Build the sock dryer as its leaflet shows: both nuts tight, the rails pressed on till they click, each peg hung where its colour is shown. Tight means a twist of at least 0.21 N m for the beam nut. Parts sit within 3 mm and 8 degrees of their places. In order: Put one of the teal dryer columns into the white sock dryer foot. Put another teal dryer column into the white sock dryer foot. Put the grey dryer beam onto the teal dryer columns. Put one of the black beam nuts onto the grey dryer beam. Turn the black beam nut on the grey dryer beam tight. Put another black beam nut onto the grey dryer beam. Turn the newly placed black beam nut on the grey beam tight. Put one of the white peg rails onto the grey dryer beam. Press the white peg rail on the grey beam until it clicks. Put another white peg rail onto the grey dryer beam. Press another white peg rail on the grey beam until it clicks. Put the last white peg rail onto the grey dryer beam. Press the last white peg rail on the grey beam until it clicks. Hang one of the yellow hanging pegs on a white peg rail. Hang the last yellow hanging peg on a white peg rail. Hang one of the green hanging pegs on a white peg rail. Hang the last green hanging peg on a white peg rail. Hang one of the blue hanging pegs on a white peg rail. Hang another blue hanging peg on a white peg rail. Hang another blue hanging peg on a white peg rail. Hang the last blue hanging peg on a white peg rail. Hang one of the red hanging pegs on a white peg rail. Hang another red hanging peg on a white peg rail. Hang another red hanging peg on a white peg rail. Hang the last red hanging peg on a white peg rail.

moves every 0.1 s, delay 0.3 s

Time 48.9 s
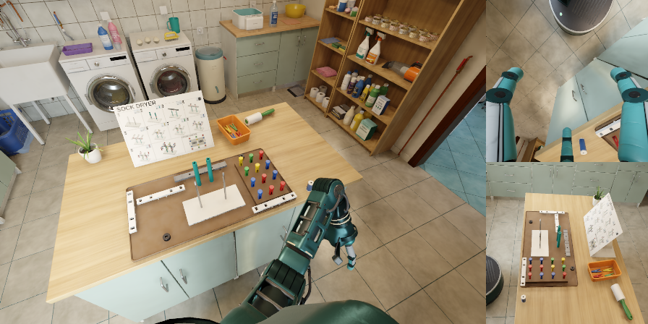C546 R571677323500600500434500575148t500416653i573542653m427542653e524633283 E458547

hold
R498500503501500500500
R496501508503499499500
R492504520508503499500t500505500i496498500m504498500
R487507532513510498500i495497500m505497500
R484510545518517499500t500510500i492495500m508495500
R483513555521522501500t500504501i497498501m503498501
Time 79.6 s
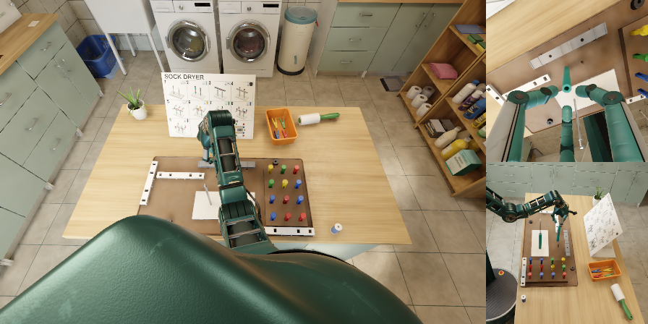C556 R478669370501600500556499417033t500475652i521512652m478513652e501629293 E543557

R501505501
R501511502
R502521501
R502530501
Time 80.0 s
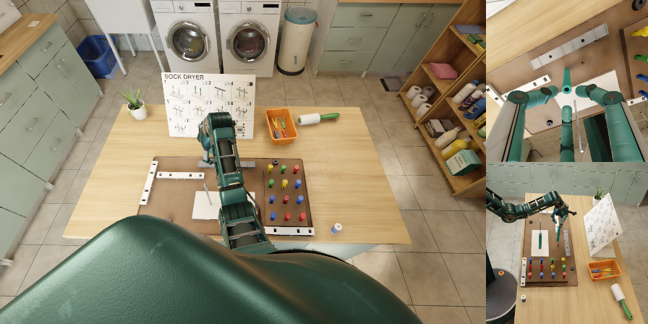C556 R478670370500600500556500417033t500475652i521512652m478513652e501630293 E543557

R502535500
R501534500
R500526499
R500517500t500502500i498499500m502499500
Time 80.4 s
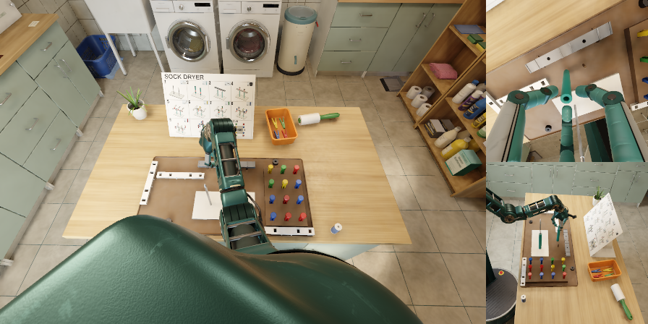C556 R479678370500600500556500417033t500475652i521512652m478513652e501630292 E543557

R500508500t500508500i493496500m506496500
R500503500t500511500i490494500m509495500
Rt500504500i498499500m503499500
Rt500507497i491495495m509495496
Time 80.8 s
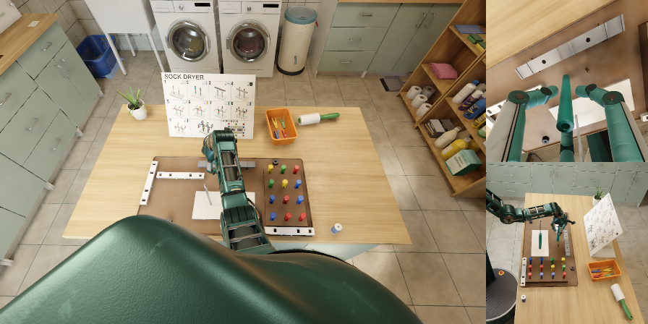C556 R479689370500600500556500417033t500475652i521512652m478512652e502631291 E543557

Rt500514493i481489489m519489489
R499499500t500515493i481489489m519489489
R499493500t500514493i481489489m519489489
R499485500t500515492i479488487m521488487
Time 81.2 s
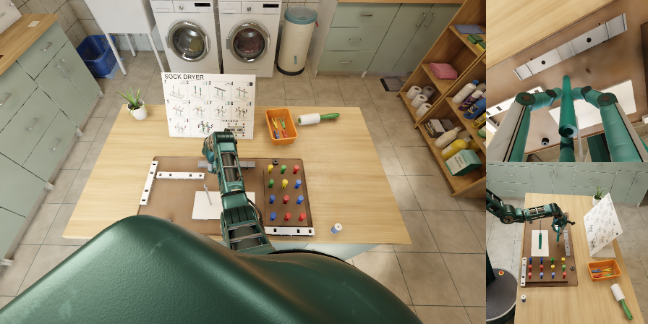C556 R479690370500600500556500417016t500484651i514508651m485508651e502631291 E543557

R499475500i479488486m522488486
R499467498t500516492i478488486m522487486
R498457495t500516491i478487485m523487485
R496451490500498500500t500517490i476486483m524486483
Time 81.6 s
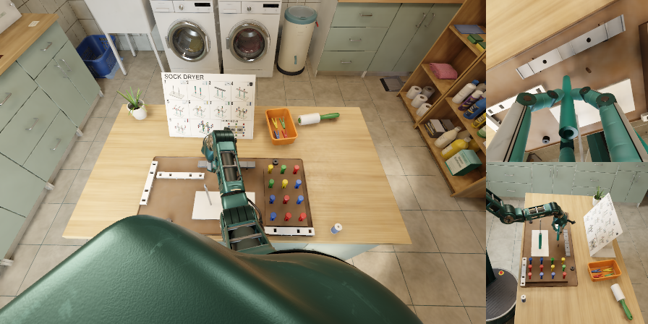C556 R479687370500600500555500417013t500486651i513507651m486508651e502631291 E543557

R494446485500497500500t500519489i473485481m527485481
R493445480499497500500t500521488i472484479m529484479
R493445475499496500500
R493447471499495500500
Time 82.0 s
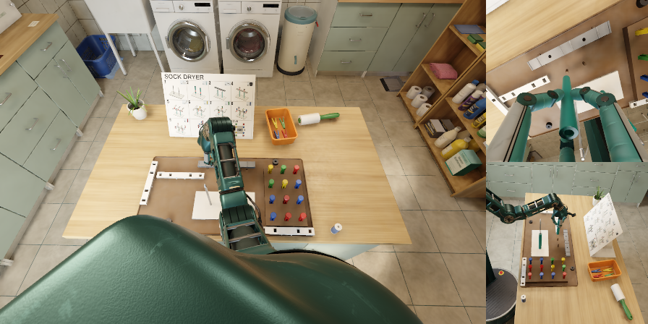C556 R477667367500600501557501418013t500486651i513507651m486508651e500631291 E543557

R494453463499495500500
R494461456498495500500
R493480455498494500500
R493497460499494499500
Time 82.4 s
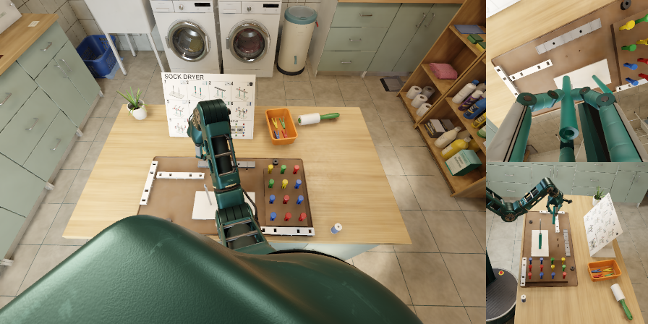C556 R474645357500600502562501421013t500486651i513507651m486508651e498629292 E543557

R494508473499496499500
R496511487499497500500
R498508496
R500504499
